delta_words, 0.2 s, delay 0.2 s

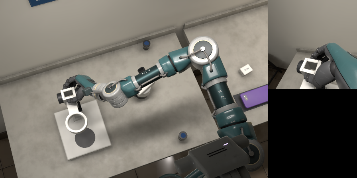R -203 1264 450, -68 68 -27, -34 3 94, 34, tips 16 22 124, 21 71 125, 4 72 125, -12 71 121, -27 68 109. Base. Camera 2373, 3 94 35, 100 -3 0

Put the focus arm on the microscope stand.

R right 2 down 11 away 2 ccw 2 close 15t505540484i499478493m501489496r500495499l500499501 B500500500
